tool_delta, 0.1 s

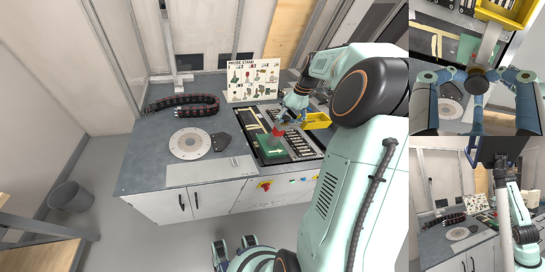R 384 433 493, 0 100 0, -8 0 -100, 35, tips 0 -25 132, 22 12 132, -20 16 132. Base. Camera 1497, 0 74 67, 100 0 0

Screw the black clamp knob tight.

R500500500500500505486t500515492i477495487m517482487 B500500500
